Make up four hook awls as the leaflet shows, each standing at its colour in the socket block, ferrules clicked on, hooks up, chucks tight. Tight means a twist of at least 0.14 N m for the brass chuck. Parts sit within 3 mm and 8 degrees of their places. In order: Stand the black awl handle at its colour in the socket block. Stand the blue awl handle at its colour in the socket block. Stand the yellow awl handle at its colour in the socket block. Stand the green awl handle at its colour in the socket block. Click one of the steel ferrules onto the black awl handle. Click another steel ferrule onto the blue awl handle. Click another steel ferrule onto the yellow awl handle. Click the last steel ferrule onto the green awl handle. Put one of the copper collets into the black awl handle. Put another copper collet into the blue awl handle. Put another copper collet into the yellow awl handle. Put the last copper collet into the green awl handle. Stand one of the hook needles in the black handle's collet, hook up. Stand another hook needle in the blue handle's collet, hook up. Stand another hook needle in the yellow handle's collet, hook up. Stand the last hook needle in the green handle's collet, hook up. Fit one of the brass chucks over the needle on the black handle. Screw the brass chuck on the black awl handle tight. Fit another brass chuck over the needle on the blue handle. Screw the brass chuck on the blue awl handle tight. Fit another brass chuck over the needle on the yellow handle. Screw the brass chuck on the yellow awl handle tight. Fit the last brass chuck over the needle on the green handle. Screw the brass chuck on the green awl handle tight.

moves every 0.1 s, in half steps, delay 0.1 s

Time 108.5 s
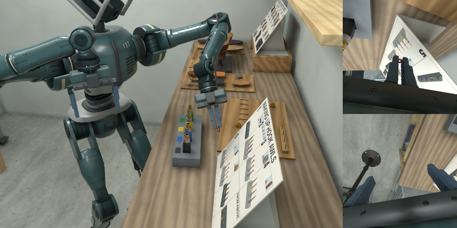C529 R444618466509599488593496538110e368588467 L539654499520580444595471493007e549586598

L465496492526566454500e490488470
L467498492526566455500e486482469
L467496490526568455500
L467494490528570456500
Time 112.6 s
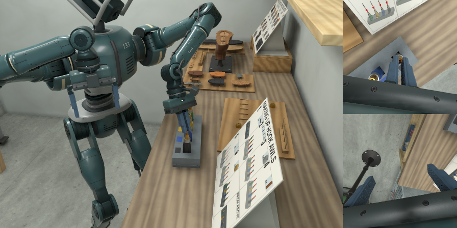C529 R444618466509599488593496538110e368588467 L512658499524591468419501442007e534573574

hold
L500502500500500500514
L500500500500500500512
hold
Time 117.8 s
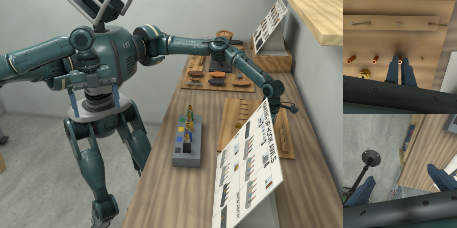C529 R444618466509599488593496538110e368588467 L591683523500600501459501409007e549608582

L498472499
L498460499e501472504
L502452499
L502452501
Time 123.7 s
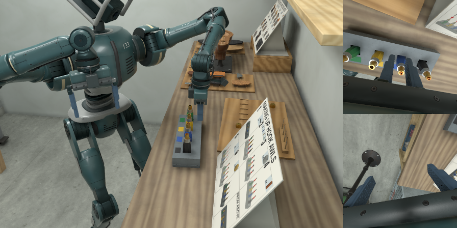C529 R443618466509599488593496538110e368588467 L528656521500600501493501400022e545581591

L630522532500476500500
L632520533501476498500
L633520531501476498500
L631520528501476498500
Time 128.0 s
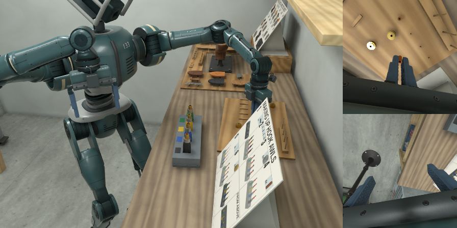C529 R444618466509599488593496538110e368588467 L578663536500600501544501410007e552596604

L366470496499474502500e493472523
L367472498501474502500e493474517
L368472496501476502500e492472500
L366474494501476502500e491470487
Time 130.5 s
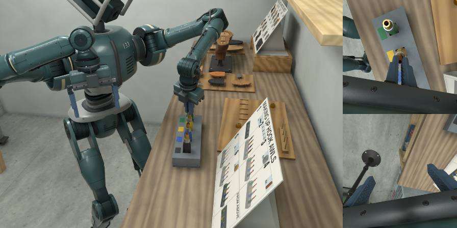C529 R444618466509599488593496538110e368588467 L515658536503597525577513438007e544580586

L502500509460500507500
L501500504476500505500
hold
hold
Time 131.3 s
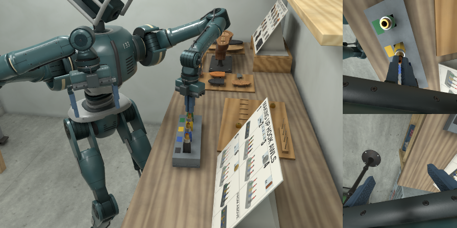C529 R444618466509599488593496538110e368588467 L516658537499600500577501436007e548583602

L501510498
hold
L500502500501500498514
L500500500501500498512
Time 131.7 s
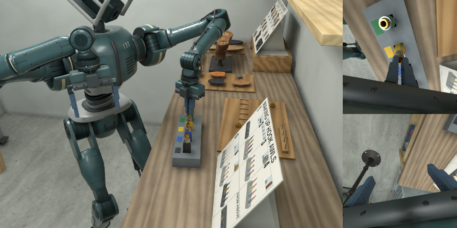C529 R444618466509599488593496538110e368588467 L516660537499600500577501436007e548584601

hold
hold
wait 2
L500492500
L502484501
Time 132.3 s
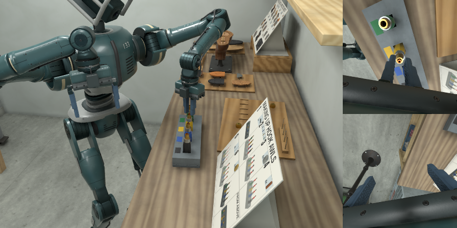C529 R444618466509599488593496538110e368588467 L516660537500600501577500436019e548584601

L516478503500500500506
L538480505e500494529
L576490512500500500497
L605506518
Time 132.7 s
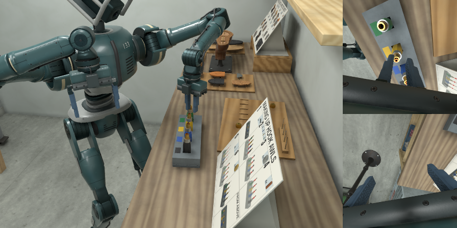C529 R444618466509599488593496538110e368588467 L519656537500600501577500436025e548583604

L625518522
L633522523500500500500
L634524519
L637526515
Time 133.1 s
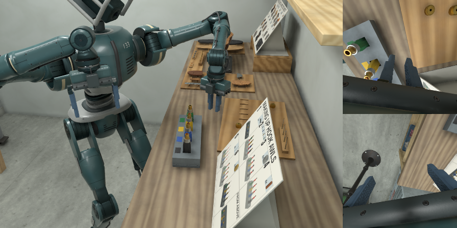C529 R444618466509599488593496538110e368588467 L544658541499600500577501436022e550590614

L637524517
L634522521
L629520521
L625520520
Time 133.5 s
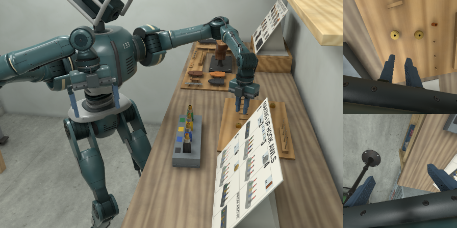C529 R444618466509599488593496538110e368588467 L572663544499600501577501436022e552595615

L602524513
L575528507
L541528502
L517522499e500502487
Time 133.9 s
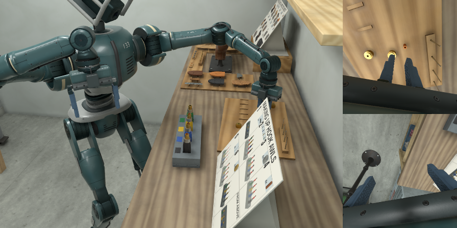C529 R444618466509599488593496538110e368588467 L594669548499600501577502436022e553600609

L504512499
hold
hold
L501510498
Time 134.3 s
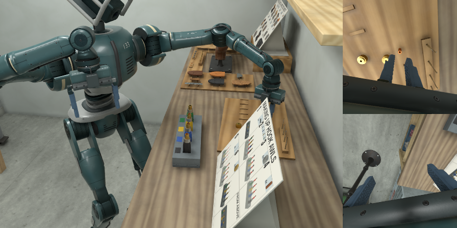C529 R444618466509599488593496538110e368588467 L596672548499600500577501436022e553600607

L502524499
L501540498
L501546498
L500540500
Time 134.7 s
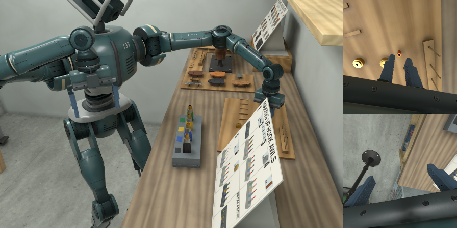C529 R444618466509599488593496538110e368588467 L596677547499600501577501436022e553602606

L502526501
L499512502
L500504500
hold
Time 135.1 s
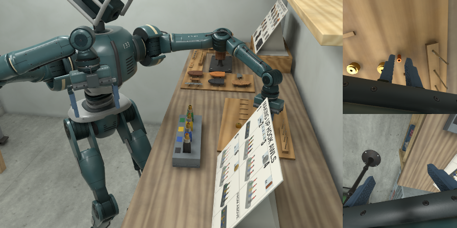C529 R444618466509599488593496538110e368588467 L596682548500600501577501436022e553605605

L500500500500500500478
hold
hold
hold
hold
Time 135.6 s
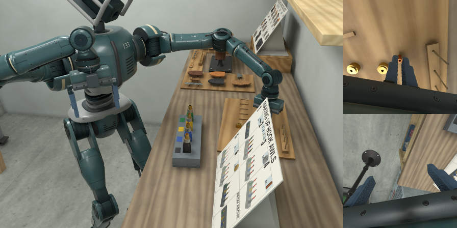C529 R444618466509599488593496538110e368588467 L596682548500600501577501436008e553605605

hold
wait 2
L501494498
L501486498
L501472498
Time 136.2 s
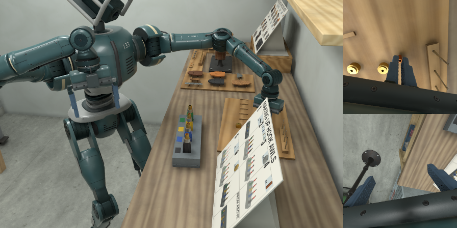C529 R444618466509599488593496538110e368588467 L596682548499600501577501436007e553605605

L500462500
L500456500
L498456501
L490456499500498500500e497476510
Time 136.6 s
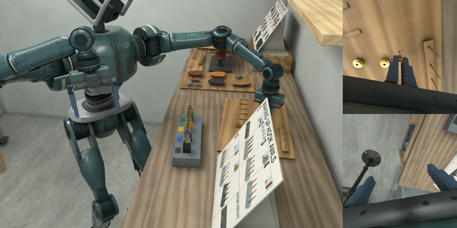C529 R444618466509599488593496538110e368588467 L596675548500600500577500436007e553603607

L475456499500494500500e497474516
L439458503500488500500e494474540
L400464506499482502500e491476560
L377470506499478502500e491486560
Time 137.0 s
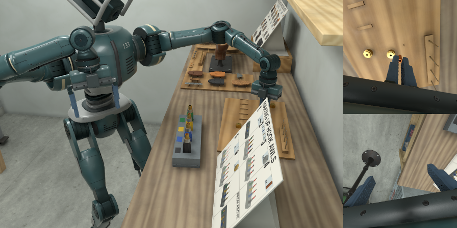C529 R444618466509599488593496538110e368588467 L590666547500600500580500440007e552597612

L368474503501476502500e491488545
L365476504501476502500
L364474508501476502500
L365470506499474502500
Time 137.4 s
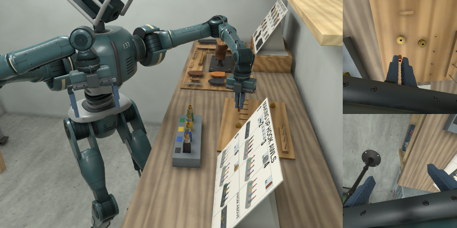C529 R444618466509599488593496538110e368588467 L564660549500600500589500454007e550595623

L368468501499474502500
L369468499501474502500e497472489
L372472502501476502500e497466476
L390488505502480501500e499472475
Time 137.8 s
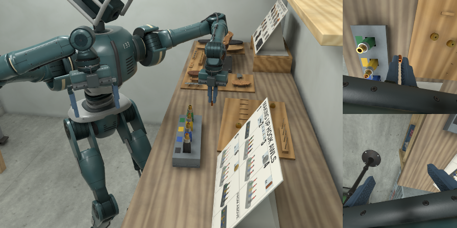C529 R444618466509599488593496538110e368588467 L536653550500600500596500471007e549591624

L415504506499484502500e499482477
L449514504499488502500
L478518504
L493514502
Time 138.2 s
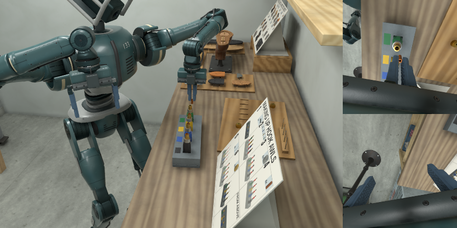C529 R444618466509599488593496538110e368588467 L518653552500600500598500483007e549587620

hold
hold
hold
L499502510515500506500
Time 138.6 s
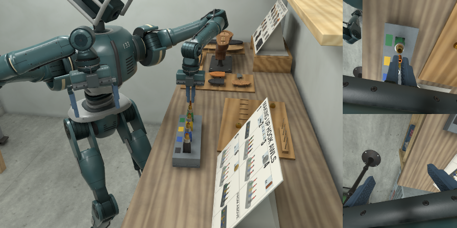C529 R444618466509599488593496538110e368588467 L517654552500600500599500483007e549587619

L499506518531500513500
L500510513539500516500
L501510502535500515500
L501508498522500509500
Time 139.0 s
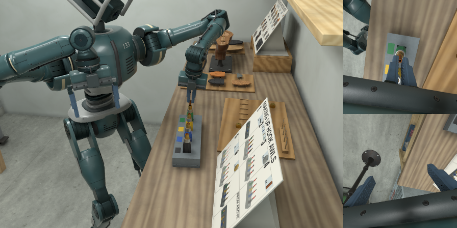C529 R444618466509599488593496538110e368588467 L517656555492597521598512485007e550587613

L500506500
L501504498
L501504496496500499500
L501502498485500494500
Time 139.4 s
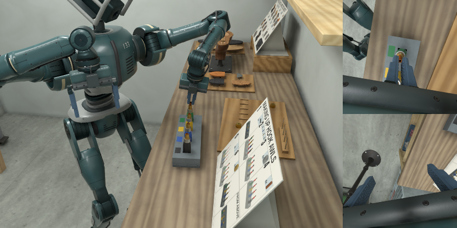C529 R444618466509599488593496538110e368588467 L517657554489596527598515485007e550587607

L501502502470500487500
L498504506463500485500e497510568
L496504505464500487500
L497502503478500491500
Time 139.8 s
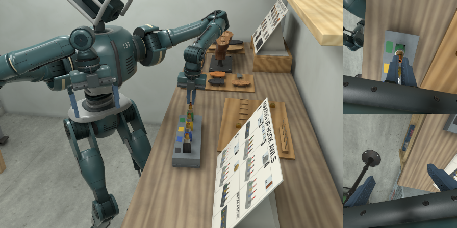C529 R444618466509599488593496538110e368588467 L517658555497600507599504483007e550588616

hold
hold
hold
L500504500
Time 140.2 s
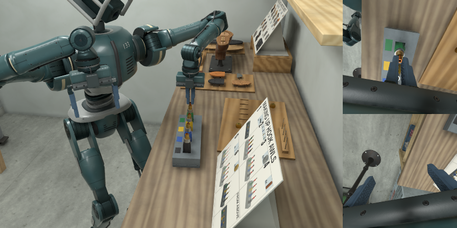C529 R444618466509599488593496538110e368588467 L517658555500600500599500483007e549590621

L500508500
L501510502
L501508502
L499506502
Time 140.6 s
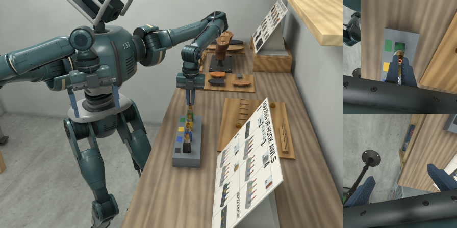C529 R444618466509599488593496538110e368588467 L517659555500600500599501483007e550590621

L499502502500500500514
L500500500500500500512
hold
L500500500
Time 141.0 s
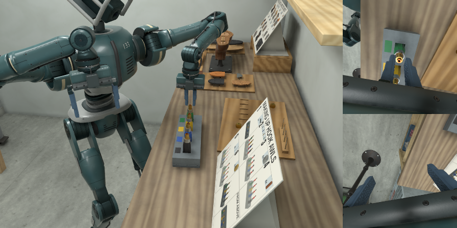C529 R444618466509599488593496538110e368588467 L517660555499600500599501483019e550591622

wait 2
L500492500
L502484499
L514476502
L533474508500502500500
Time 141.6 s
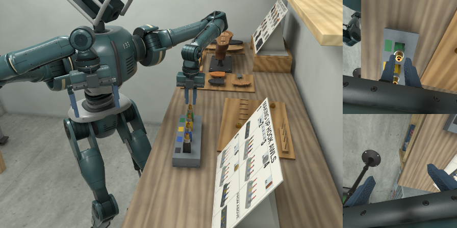C529 R444618466509599488593496538110e368588467 L518657555499600500599501483019e549590622

L567482513500504500500
L596494520500506500500
L617504526500508500500e490534555
L628508527500510500500e491534545
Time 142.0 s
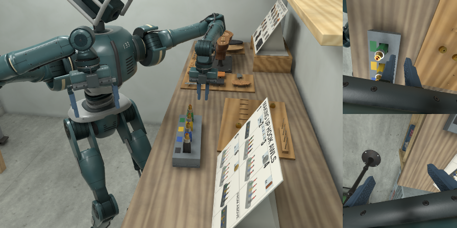C529 R444618466509599488593496538110e368588467 L533654558499600500598501480019e548594630

L631510524500510500500
L631514522501508498500
L631516524501508498500
L628516527501508498500
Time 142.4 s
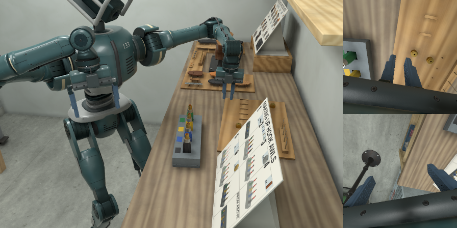C529 R444618466509599488593496538110e368588467 L560657563498600500596502474019e547600637

L629514528501508498500
L631512524499510498500
L630512519499510498500e513486456
L630510519501508498500
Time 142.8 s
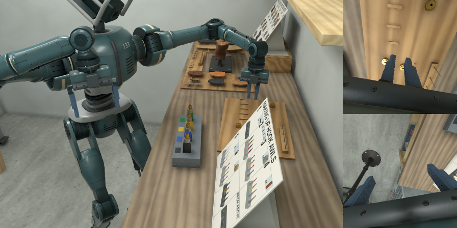C529 R444618466509599488593496538110e368588467 L587660568498600500595502468019e549601634

L623506520501508496500
L613506519501508496500
L587506515499506498500
L560504509499504498500
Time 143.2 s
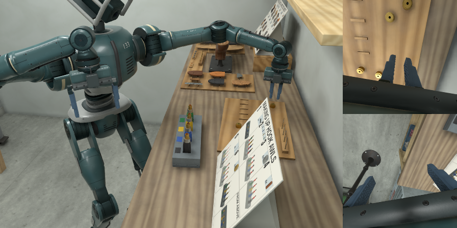C529 R444618466509599488593496538110e368588467 L612661572498600500593502463019e552600619

L532502503
hold
hold
hold
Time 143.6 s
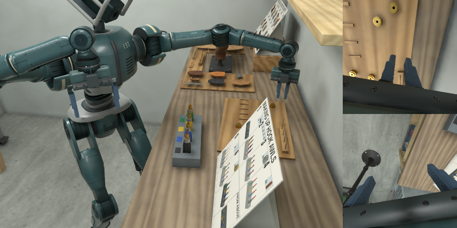C529 R444618466509599488593496538110e368588467 L617662573499600500592501461019e553602611

hold
B502498491
B506495475
B510492457
L499498496 B513490443
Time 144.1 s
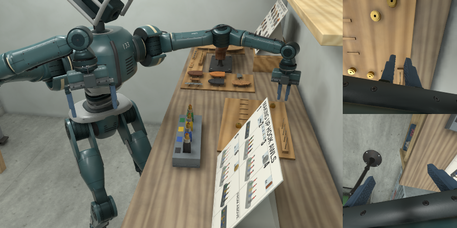C529 R440618464508599488594497535110e365588467 L617662566499600499591500459019e553602606

B515488436
B515488436
B513490444
B510493458
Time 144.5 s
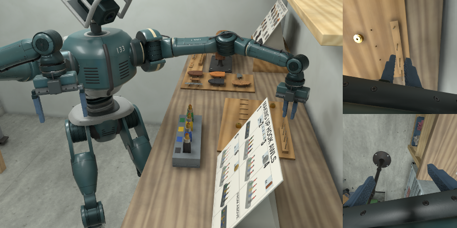C529 R418618455506599487598496518110e345588472 L610662524499600500582501443019e555602575

B506496476
hold
hold
hold
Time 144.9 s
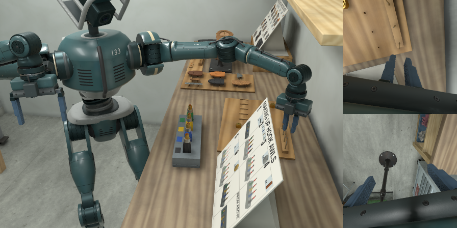C529 R407618452505599487599496510110e336588475 L605662505499600500577501437019e554602560

hold
hold
hold
hold
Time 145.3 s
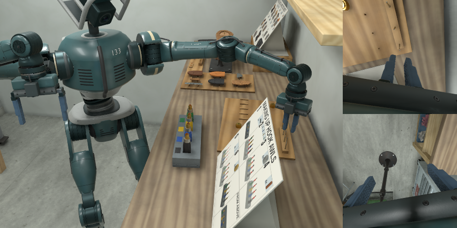C529 R408618453505599486599496510110e336588475 L605662506499600500578500437019e554602561

L500502500
L500506500
L500514500
L500520500
L500520500
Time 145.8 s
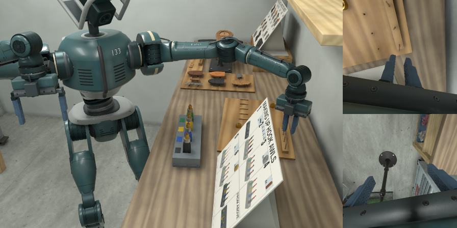C529 R408618453505599486599496510110e336588475 L605664506499600500578500437019e554602561

L500518500
hold
hold
hold
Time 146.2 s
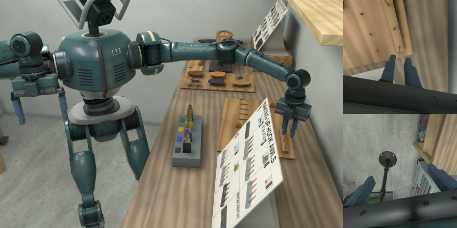C529 R408618452505599486599496510110e336588475 L605666506499600500578501437019e554604561

L499514502
L500530506
L498550506
L498558501
L498552499
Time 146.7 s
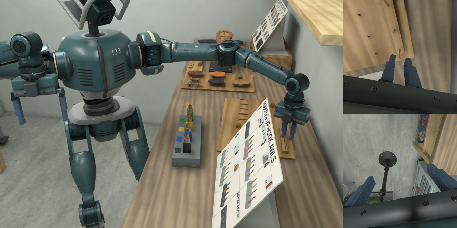C529 R408618453505599486599496510110e336588475 L605672507499600500578500437019e554606561

L502536501
L502518501
hold
hold
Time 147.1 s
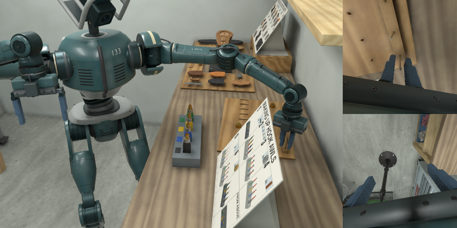C529 R408618452505599486599496510110e336588475 L605680507499600500578501437019e554610560

L500500500500500500481
hold
hold
hold
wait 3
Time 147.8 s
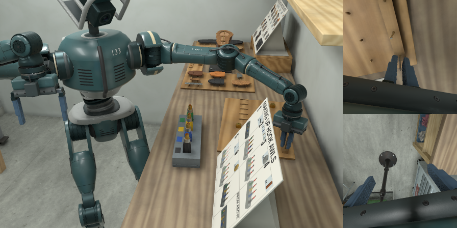C529 R408618452505599486599496510110e336588475 L605680507499600500578500437007e554610560

hold
hold
hold
L498494499
L498486499
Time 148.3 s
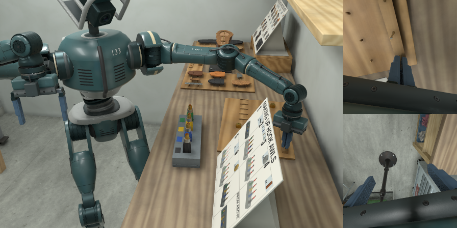C529 R408618452505599486599496510110e336588475 L605680507499600500578501437003e554610560

L500472500
L500462500
L499456502e500474506
L501456502
